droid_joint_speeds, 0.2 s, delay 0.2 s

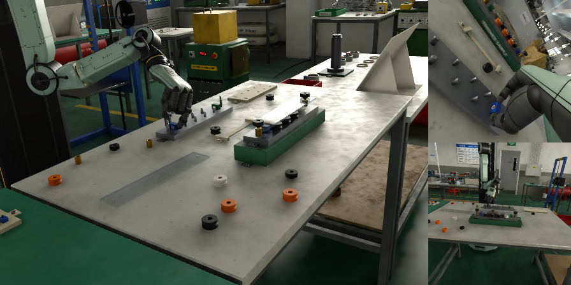R joints -38 -4 117 -35 -86 23, 481 161 39, 6 -32 -95, 100 6 5, 12, tips 19 34 148, 21 77 150, 8 54 76, -14 52 67. Torso joints 655. Base. Camera 1359 -638 435, -63 69 -37, 75 65 -6

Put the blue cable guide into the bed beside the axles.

[0.00, 0.03, 0.09, 0.00, -0.10, -0.07, 0.82, 0.000, -0.002, 0.005, -0.001, 0.006, 0.000, 0.000, -0.006, 0.042, 0.000, -0.013, 0.040, 0.000, 0.000, 0.000, 0.00]
